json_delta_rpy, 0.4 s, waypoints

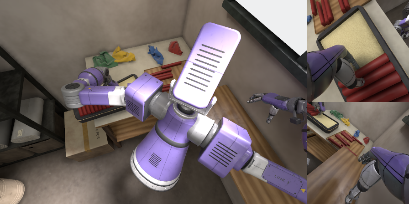R 331 -270 372, 0 0 -100, 47 88 0, 96, tips 15 -12 123, 21 106 124, 4 106 125, -13 107 122. L 78 542 83, -43 20 -88, -80 37 47, 18, tips 15 -24 124, 15 -70 126, 6 -44 74, -10 -40 66. Base. Camera -229 -63 1006, 41 30 -86, 60 -80 0

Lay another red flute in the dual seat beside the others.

{"left": {"position": {"x": 10.3, "y": -5.5, "z": 25.6}, "rotation": {"roll": -0.3, "pitch": -0.3, "yaw": -1.0}, "grip": 0.19, "thumb": {"thumb_x": 0.3, "thumb_y": -0.4, "thumb_z": 0.1}, "index": {"index_x": -0.1, "index_y": 0.7, "index_z": -0.1}, "middle": {"middle_x": 0.0, "middle_y": -0.1, "middle_z": 0.3}, "ring": {"ring_x": 0.0, "ring_y": 0.0, "ring_z": 0.1}}, "base": {"forward": -0.3, "left": 0.0, "turn_left": 0.0}}
